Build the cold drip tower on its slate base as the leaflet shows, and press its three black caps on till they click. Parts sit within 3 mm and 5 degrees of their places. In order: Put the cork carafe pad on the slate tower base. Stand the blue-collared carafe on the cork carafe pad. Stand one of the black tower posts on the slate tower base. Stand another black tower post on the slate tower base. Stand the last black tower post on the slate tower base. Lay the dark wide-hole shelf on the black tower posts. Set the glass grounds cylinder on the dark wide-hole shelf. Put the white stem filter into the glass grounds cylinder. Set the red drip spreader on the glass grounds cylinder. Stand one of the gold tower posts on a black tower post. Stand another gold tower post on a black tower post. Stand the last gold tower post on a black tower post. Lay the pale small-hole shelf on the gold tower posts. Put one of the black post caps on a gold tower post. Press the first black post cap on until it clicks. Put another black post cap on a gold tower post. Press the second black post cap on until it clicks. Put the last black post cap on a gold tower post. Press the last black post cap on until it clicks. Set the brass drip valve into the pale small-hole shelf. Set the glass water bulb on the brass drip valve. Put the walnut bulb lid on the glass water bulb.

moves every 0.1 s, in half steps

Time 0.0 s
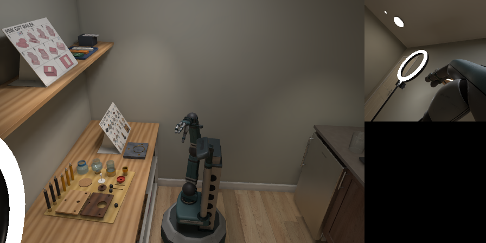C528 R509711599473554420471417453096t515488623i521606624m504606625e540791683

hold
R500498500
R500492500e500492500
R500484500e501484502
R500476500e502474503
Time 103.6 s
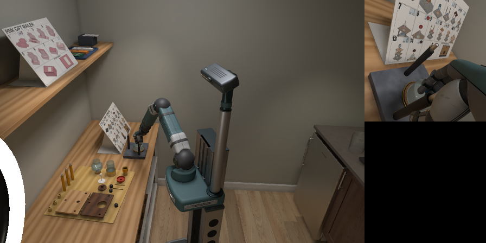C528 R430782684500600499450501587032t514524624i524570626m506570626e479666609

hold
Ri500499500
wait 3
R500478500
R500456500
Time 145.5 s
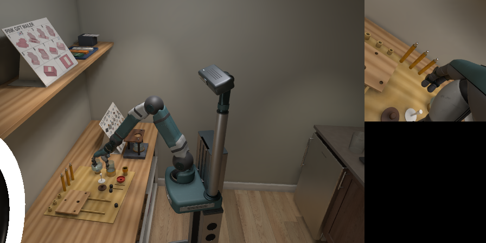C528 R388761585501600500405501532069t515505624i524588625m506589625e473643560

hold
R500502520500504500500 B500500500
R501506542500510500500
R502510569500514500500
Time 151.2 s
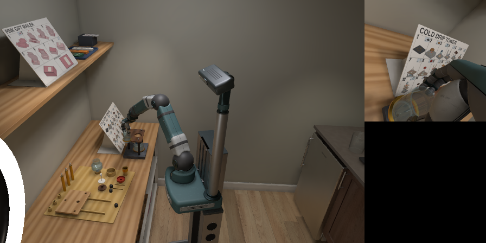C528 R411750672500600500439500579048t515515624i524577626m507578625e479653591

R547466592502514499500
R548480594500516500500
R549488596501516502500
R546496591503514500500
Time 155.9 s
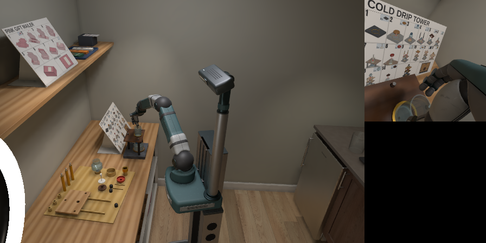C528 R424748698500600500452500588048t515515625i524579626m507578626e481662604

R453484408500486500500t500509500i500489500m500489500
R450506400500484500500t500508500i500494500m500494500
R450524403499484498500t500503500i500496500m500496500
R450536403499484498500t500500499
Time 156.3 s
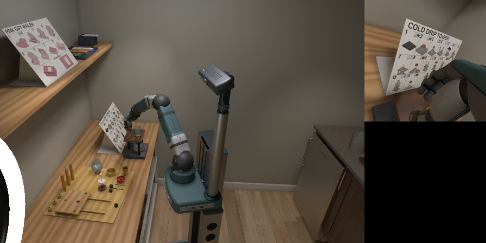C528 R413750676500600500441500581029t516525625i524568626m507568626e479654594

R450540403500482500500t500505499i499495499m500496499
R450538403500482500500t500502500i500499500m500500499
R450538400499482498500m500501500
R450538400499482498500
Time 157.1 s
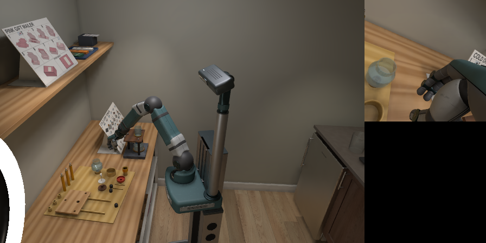C528 R393766636500600500421500561026t515526624i524567626m507567625e469653582

R448542401500480500500
R450546403500480500500
R453550408500480500500
R458556414500482500500
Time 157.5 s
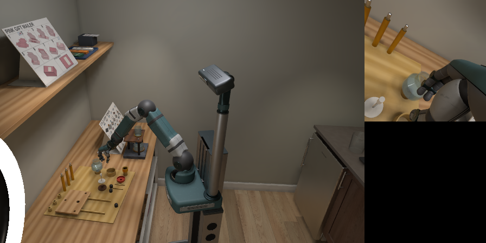C528 R383776616501600501413500548026t515526624i524567626m507567625e461656577

R463556428498486501500
R476550451498490501500
R488538474
R496522491
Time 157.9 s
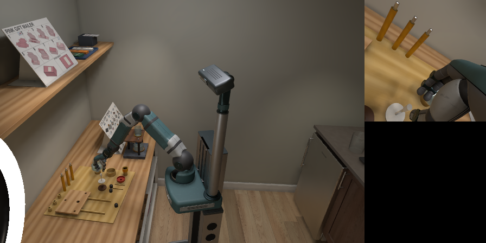C528 R379785608500600500410500543026t515526624i524567626m507567625e454662575

hold
hold
hold
R500518500
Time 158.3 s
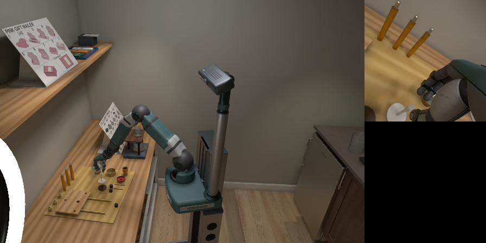C528 R379787608500600500410500543026t515526624i524567626m507567625e453663576

R500536500
R499542498
R500536500
R500520500
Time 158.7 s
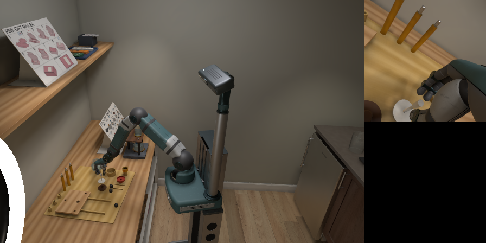C528 R379795607500600500410500543026t515526624i524567626m507567625e450668577

hold
hold
Rt500505500i500494500m500495500
hold
Rt500505500i500494500m500494500
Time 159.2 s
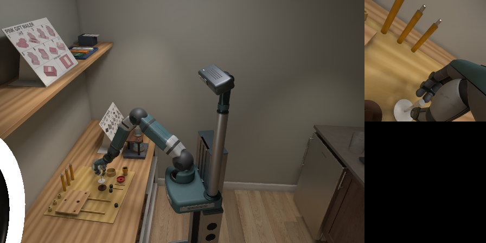C528 R378795607500600500410500543019t516530624i524563626m507564625e450669577

Rt500504500i500494500m500495500
Rt499504500i500494500m500494500
Rt499504500i500493500m500494500
Rt500505500i500493500m500494500
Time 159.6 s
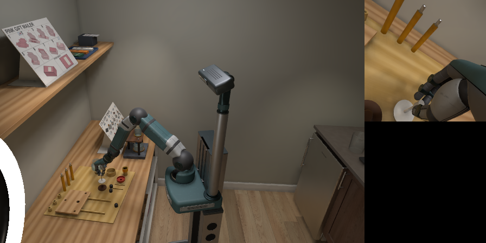C528 R378795607500600500410500543008t515534625i524556626m507557626e450669577

Rt500501500m500499500
Rt500504498i499498498m499498498
Rt501508497i499498498m499496497
hold
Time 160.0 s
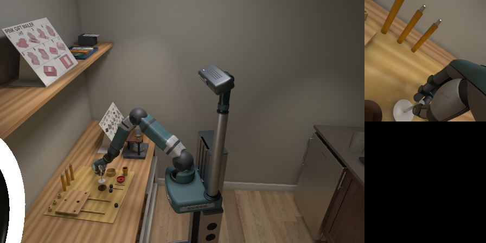C528 R378795607500600500410500543004t515536624i524553625m506556625e450669577

Ri499497499
hold
hold
R500476500
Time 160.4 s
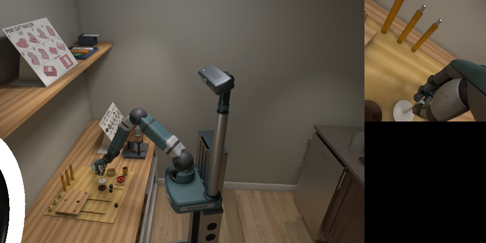C528 R379795607500600500410500543004t515536624i524553625m506556625e450669577

R504450505
R517436532500506500500
R532434563500514500500
R542438583500518500500
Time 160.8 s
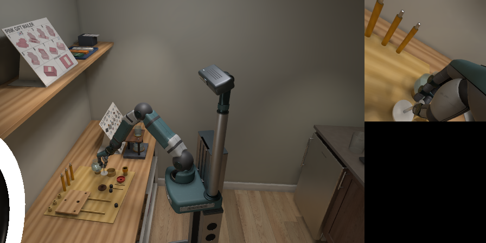C528 R382783614500600500412500548004t515536624i524553625m506556625e457661578

R544442589500520500500
R546442591500520500500
R546442591500518500500t499507498
R547444592500518497500
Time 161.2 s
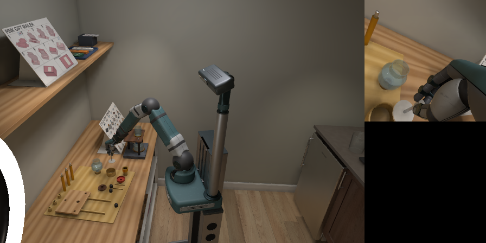C528 R392769635500600500421500561003t515536624i524553625m506556625e466655582

R547444592499518498500
R548442591500518500500
R548442591500518500500
R547442592500518500500
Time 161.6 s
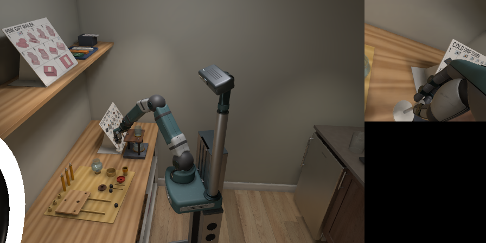C528 R402757653500600499430501571003t514536624i524553625m506556625e474652585

R547444592500516500500
R548444591502516499500
R548442591502516499500
R548442591500516500500
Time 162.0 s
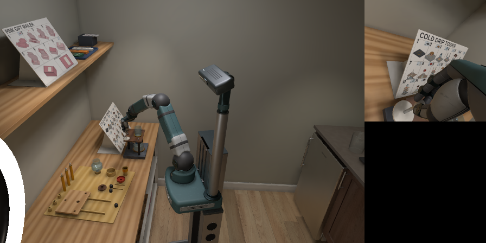C528 R411745672500600500439501579003t514536624i524553625m506556625e479651589

R548446591500516500500
R550450593501516502500
R550456593503514500500
R548466591502514499500
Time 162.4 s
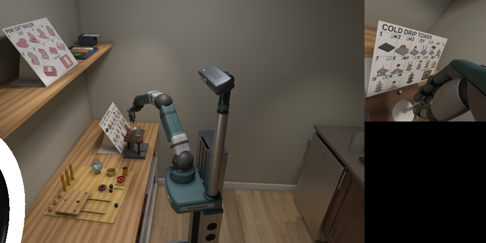C528 R420736689500600500447500585003t514536624i524553625m506556625e483654596

R544480585500512500500
R531502562500510500500i500498499m500495498
R520520533
R508518511
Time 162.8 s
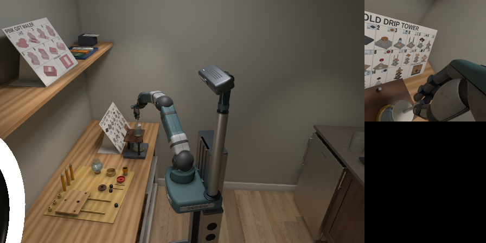C528 R427735702501600499453501588003t514536624i524553625m506556625e483660603

hold
hold
hold
R498502501503498500500
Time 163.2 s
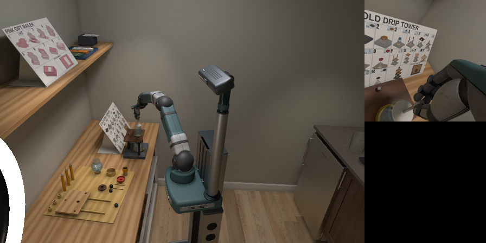C528 R427736703501600500453500588003t515536624i524553625m506556625e483660603

R498504501504496499500
R498508501504496499500
R498510501
R499514498
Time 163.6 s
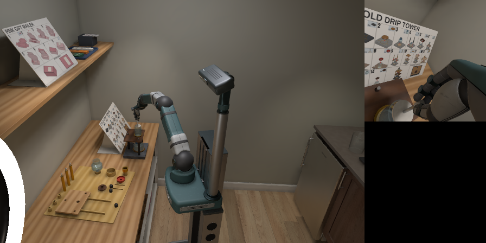C528 R427738703501600503451498587003t515536624i524553625m506556625e483660603

R499514498
R500514500
R500516500
R500522500
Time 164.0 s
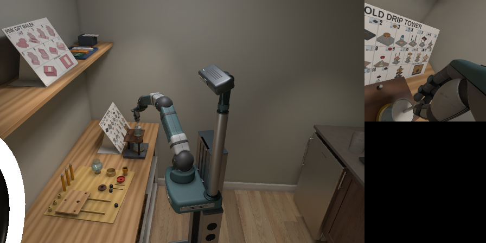C528 R427741703501600502451498587003t515536624i524553625m506556625e483661604

R500526500
R500532500
R500536500
R500538500
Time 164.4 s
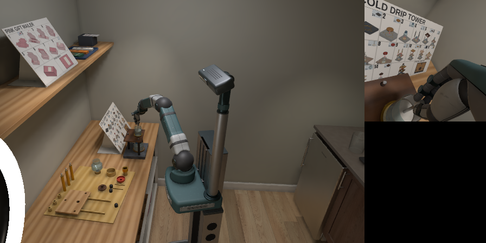C528 R427749703501600502451498587003t515536624i524553625m506556625e482663605

R500538500
R500534500
R502530499
R502518499
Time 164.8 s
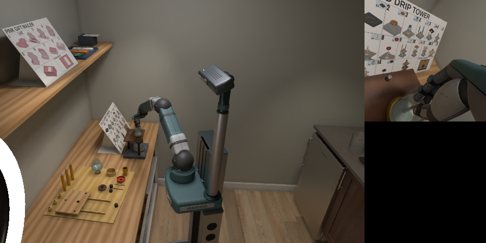C528 R427756703501600502451498587003t515536624i524553625m506556625e481666607

hold
hold
hold
R498498501t501505499i499499500m500496499
R498496501t500502500i500499500m500499500
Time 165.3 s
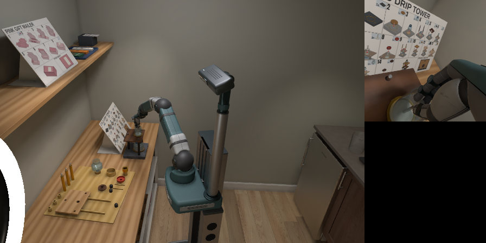C528 R427755703501600503451498587004t515536624i524553626m507556626e481666607

R498488501t500499500i500501500m500501500
R499482498t500497500i500503500m500503500
R500484497t500497499m500503499
Ri500503500
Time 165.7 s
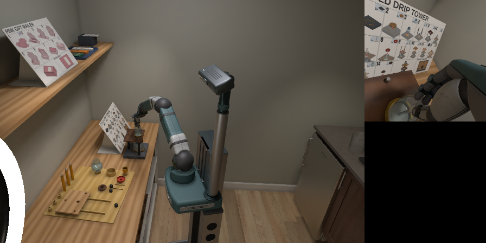C528 R427753703501600503451498587010t515533624i524556625m507559625e481665607

R500500500t500499500i500505500m500502500
Rt500500501
hold
R500500500
R500496500
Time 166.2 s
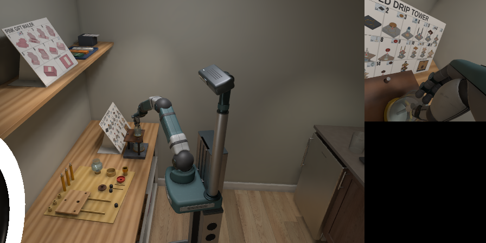C528 R427753703501600503451498587013t515533625i524560625m507561625e481665607

R498480494
R497464482500498500500t500495500i500505500m500505500
R492470446500494500500t500483500i500517500m500517500
R484484409500490500500t500472500i500527500m500526500
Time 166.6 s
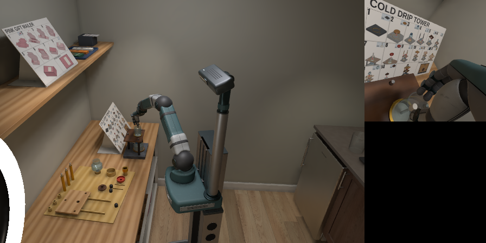C528 R426748698501600503450498586026t515527625i524567626m507567626e482660602

R481498392500488500500i500523500m500523500
R480506390498488501500
R480524393497488500500
R480540397497488500500
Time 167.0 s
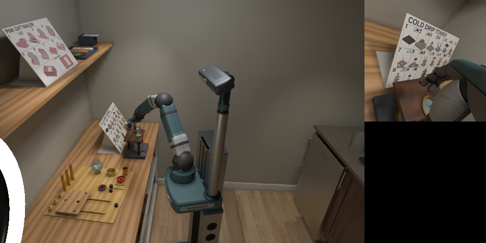C528 R421751673500600503441498581071t515504625i524590626m507590626e483650591

R481554404497488500500
R482564409497488500500
R481568412498488501500
R483570410498488501500
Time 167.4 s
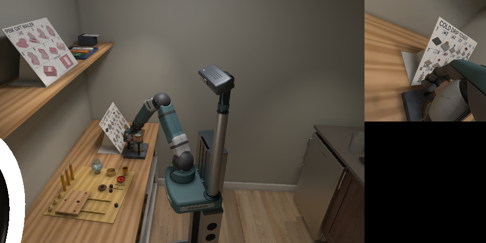C528 R418764654500600502434498576071t515504625i524590626m507590626e480649586

R483568410497486500500
R482568409499486498500
R482568409498484501500
R482566409498484501500
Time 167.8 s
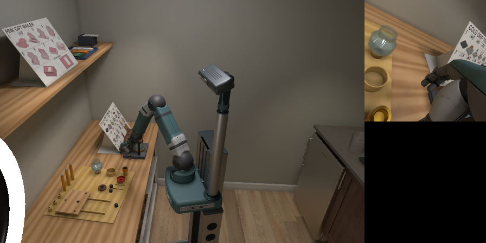C528 R415777637500600501428499569071t515504625i524590626m507590626e474651585

R480564407497484500500
R482562409497484500500
R482562413498484501500
R485558424500484500500
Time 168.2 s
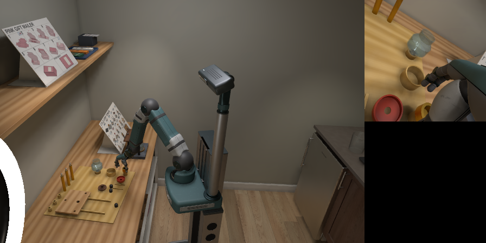C528 R412790619500600500420500560071t515504625i524590626m507590626e465657583

R489548448500490500500
R494538472
R497522490
R498508497500500500500
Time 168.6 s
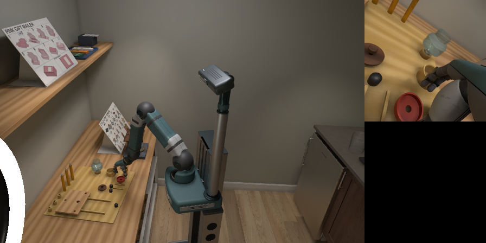C528 R410798612500600500417500556071t515504625i524590626m507590626e459662583

hold
hold
R500518500
R502536499499500498500
